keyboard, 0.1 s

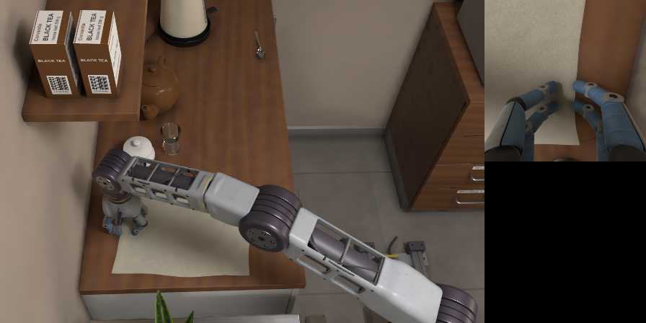R -241 1317 734, 0 100 1, -100 0 -1, 21, tips 18 -18 146, 18 19 146, -18 18 147, -18 -19 146. Camera 2211, 4 81 58, 100 -4 0

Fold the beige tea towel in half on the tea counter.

> d1 w1 x8 thumb 0 1 0 index 0 -1 0 middle 0 -1 0 ring 0 1 0
